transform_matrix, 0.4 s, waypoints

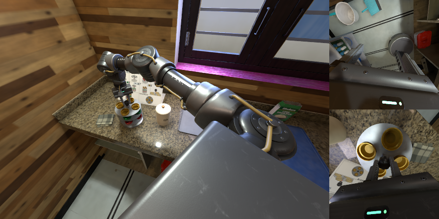R 681 -237 193, 0 0 -100, 26 97 0, 30. L 338 458 342, 0 0 -100, 0 -100 0, 110. Base. Head -43 47. Camera 109 -55 702, 50 -47 -73, -68 -73 0
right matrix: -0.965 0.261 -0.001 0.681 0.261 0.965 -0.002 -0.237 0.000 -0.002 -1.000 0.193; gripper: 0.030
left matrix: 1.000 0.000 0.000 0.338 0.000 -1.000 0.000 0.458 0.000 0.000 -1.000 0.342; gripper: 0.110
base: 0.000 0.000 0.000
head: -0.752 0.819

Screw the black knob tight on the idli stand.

right matrix: -0.842 0.540 -0.002 0.682 0.540 0.842 -0.002 -0.237 0.001 -0.002 -1.000 0.192; gripper: 0.000
left matrix: 1.000 0.000 0.000 0.338 0.000 -1.000 0.000 0.459 0.000 0.000 -1.000 0.341
head: -0.750 0.820
